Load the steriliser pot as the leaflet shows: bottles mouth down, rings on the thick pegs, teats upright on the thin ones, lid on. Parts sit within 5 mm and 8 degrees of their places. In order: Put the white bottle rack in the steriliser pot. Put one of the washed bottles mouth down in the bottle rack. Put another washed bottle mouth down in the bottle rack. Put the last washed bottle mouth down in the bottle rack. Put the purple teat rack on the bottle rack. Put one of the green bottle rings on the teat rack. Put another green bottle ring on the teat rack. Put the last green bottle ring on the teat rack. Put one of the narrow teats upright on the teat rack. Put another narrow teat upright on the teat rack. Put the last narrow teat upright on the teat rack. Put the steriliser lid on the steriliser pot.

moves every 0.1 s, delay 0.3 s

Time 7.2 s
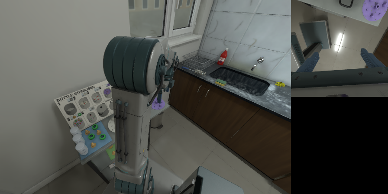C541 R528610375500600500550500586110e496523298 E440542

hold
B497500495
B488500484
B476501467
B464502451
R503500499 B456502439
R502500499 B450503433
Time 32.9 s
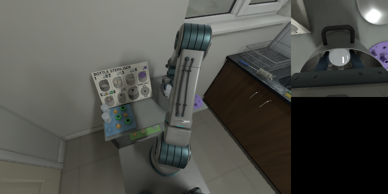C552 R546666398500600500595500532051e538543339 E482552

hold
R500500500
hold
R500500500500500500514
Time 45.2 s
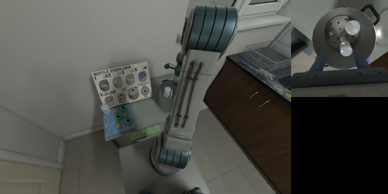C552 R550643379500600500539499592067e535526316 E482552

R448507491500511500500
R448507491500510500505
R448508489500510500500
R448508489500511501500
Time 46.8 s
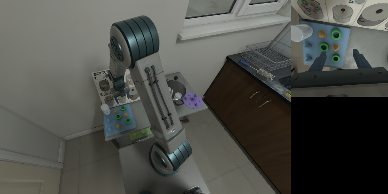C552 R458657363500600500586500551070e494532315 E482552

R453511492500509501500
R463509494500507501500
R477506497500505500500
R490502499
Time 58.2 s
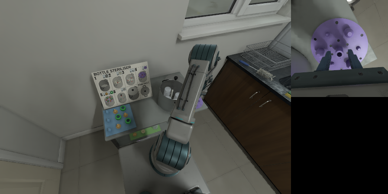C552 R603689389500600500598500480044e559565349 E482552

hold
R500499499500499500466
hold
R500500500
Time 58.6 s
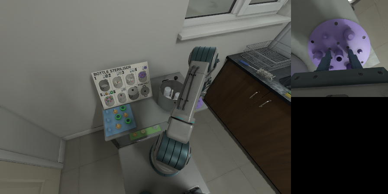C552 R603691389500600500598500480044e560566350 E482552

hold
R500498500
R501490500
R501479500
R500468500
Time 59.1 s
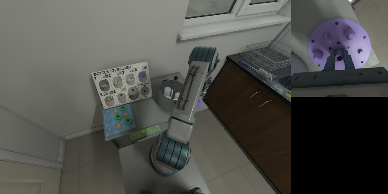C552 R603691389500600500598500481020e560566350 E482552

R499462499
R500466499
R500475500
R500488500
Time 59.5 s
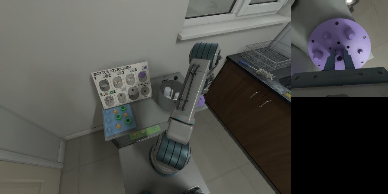C552 R603681389500600500598500481020e558561348 E482552

R500496500
hold
hold
R500487500
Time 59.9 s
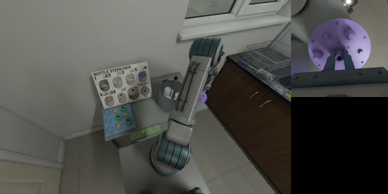C552 R603672389500600500598500481020e556554344 E482552

R500472500
R500458500
R499451500
R494453500
R486459500
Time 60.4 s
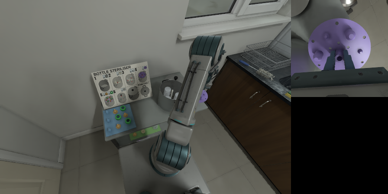C552 R603667389500600500598500481020e554551342 E482552

R474467499
R462472498e473479484
R453479495e470480483
R448485494
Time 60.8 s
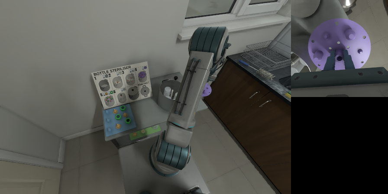C552 R600647389500600500598500481020e549542335 E482552

R447490494500500501500
R447493495
R447498495
R448504495
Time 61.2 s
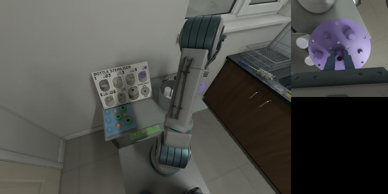C552 R579638387500600500598500481020e534531325 E482552

R458512497
R471519500
R485525500
R494527499
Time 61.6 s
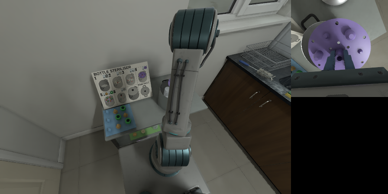C552 R559637385500600500598500481020e528528320 E482552

R499523499
R500518501
R500513501
R500511500
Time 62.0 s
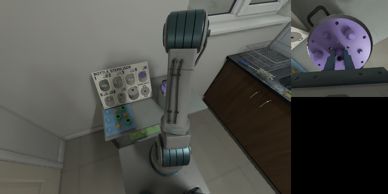C552 R551647385500600500598500481020e525530324 E482552

R500506499
R500502499
hold
hold
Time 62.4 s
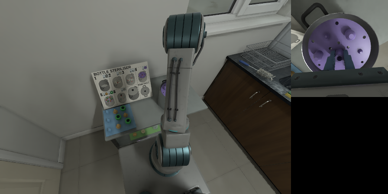C552 R551654385500600500598500481020e526533328 E482552

R500508499
R500515499500499500500
R501517499
R501512500
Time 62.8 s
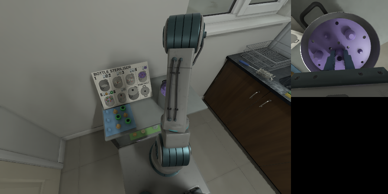C552 R551654385500600500598500481020e526533328 E482552

R500506500
hold
hold
hold
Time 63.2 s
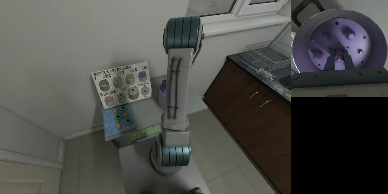C552 R551661385499600500598501482020e527536332 E482552

R500500500500500500518
hold
hold
hold
R500493500
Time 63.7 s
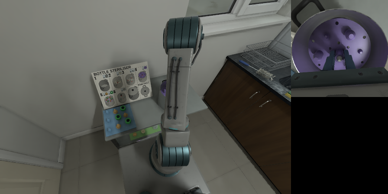C552 R551661385500600500598500482037e527536332 E482552

R500481499
R500471498500500500504
R498466498
R490468495500499500500
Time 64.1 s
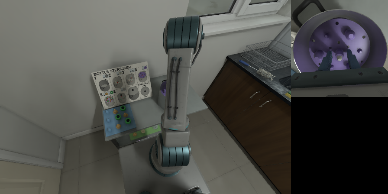C552 R551657384500600500598500482038e526534330 E482552

R476474488500498500500
R464483481500497500506
R455490476499496500500
R451497474499496500505
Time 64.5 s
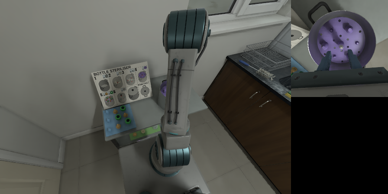C552 R548645383499600500598501482042e525529322 E482552

R449502474500496500500
R450507474500496500505
R451512474500496500500
R453518475500497500500
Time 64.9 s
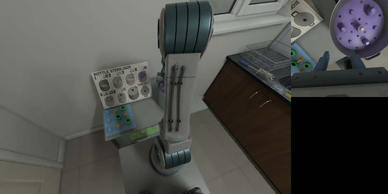C552 R529642373500600500599500488053e520524311 E482552

R455524476499497500500
R457528477499496501500
R460531477500496501500
R462532477500496500505
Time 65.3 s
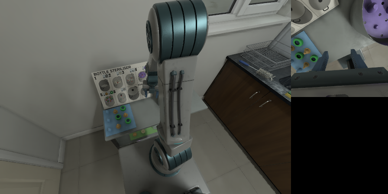C552 R508648362500600500600500493058e514522305 E482552

R461532477500496500500
R460532479500496501497
R462533481500497501500
R465534482500497500500
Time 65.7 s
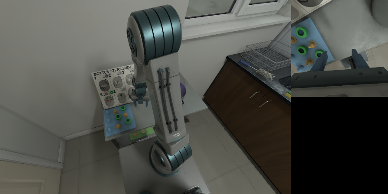C552 R491661352501600500600499499063e505526310 E482552

R467533481500496500500
R474526483
R483516488500498501500
R491508494
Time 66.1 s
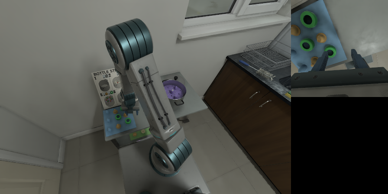C552 R474678343501600500600499505060e487536317 E482552

R496503497
R499500499
hold
hold
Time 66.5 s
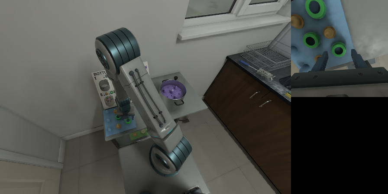C552 R469682339500600500600500507060e482539318 E482552

hold
R499511499
R499521498
R499521499
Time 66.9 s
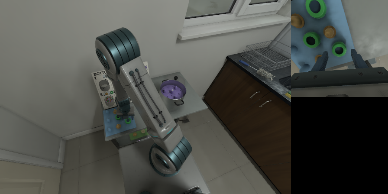C552 R469682339500600500600500507060e482539318 E482552

R500514500
R501507500
hold
hold
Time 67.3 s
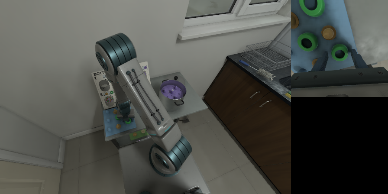C552 R468689339500600500600500507060e479544323 E482552

R500500500500500500471
hold
hold
hold
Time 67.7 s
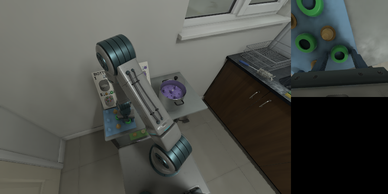C552 R468690339500600500600500507059e479546324 E482552

R500498500
R500489500
R500479501
R500467501
R499460501
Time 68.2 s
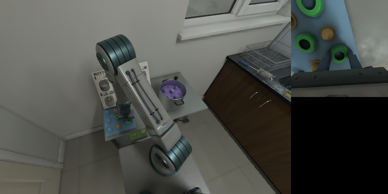C552 R468690339500600500600500506043e479544323 E482552

R500465500
R501477500
R501489500
hold
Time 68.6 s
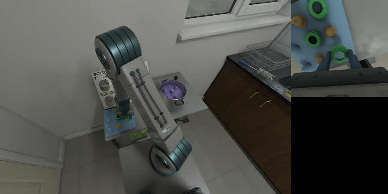C552 R468676340499600500600501506043e486534312 E482552

hold
hold
R505491504
R512481509
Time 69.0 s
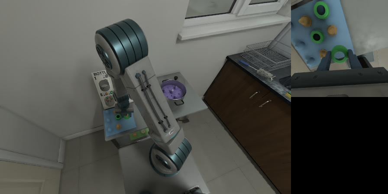C552 R468671339500600500600500506043e487532310 E482552

R524475515500499500500e522486490
R534475522
R541476525500499500500
R546478526500498500500
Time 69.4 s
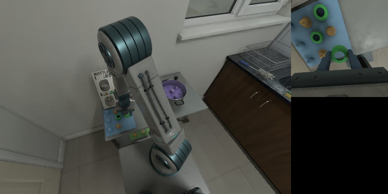C552 R471667341500600500600500507043e491530308 E482552

R547480523
R546481521500499499500
R546482519500499499500
R548482518
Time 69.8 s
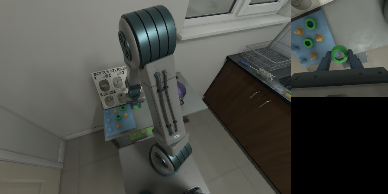C552 R487657351499600500600501509043e503525306 E482552

R550483518500499500500
R551484517500498500500
R551485515
R552486513500499499500
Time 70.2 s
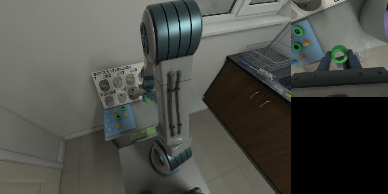C552 R507649359500600500599501510043e513522305 E482552

R552488512500499499500
R552492512
R551498512500499500500
R546504510
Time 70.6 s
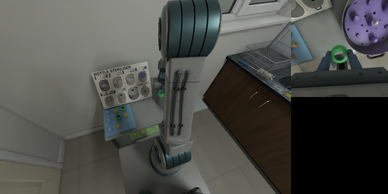C552 R532642367499600500599501513043e522522306 E482552

R535514506501499499500
R522524502501499499500
R509530500
R502531500
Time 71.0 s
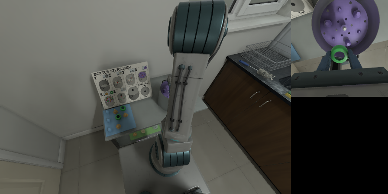C552 R550641371499600499599501514043e526524311 E482552

R499527499
R499521499
R500516500
R500512500
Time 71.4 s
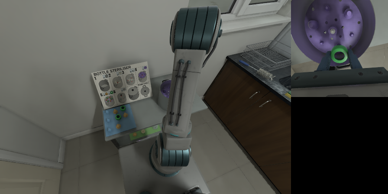C552 R556655371500600500599500515043e529529322 E482552

R500507500
hold
hold
hold
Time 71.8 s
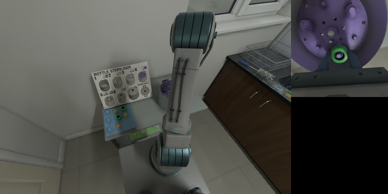C552 R556661371500600500599500515043e530532325 E482552

R500500499500500500514
R500500499500500500512
R500500500
hold
R499493500
